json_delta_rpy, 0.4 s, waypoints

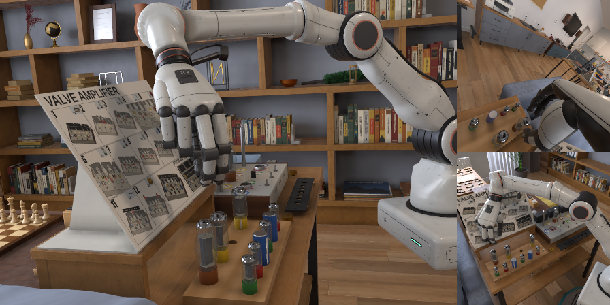R 662 247 992, 0 0 -100, -24 97 0, 41, tips 21 35 177, 34 98 178, 9 98 178, -14 57 93, -30 56 85. Base. Camera 700 1028 1178, -10 -98 -20, -99 12 -6

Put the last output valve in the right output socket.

{"arm": {"position": {"x": 12.6, "y": 33.8, "z": -39.2}, "rotation": {"roll": -0.1, "pitch": 0.0, "yaw": 9.6}, "thumb": {"thumb_x": -0.1, "thumb_y": -0.2, "thumb_z": 0.0}, "index": {"index_x": -0.1, "index_y": 0.2, "index_z": 0.1}, "ring": {"ring_x": 0.0, "ring_y": 0.0, "ring_z": -0.7}, "little": {"little_x": -0.6, "little_y": 0.1, "little_z": -0.4}}}
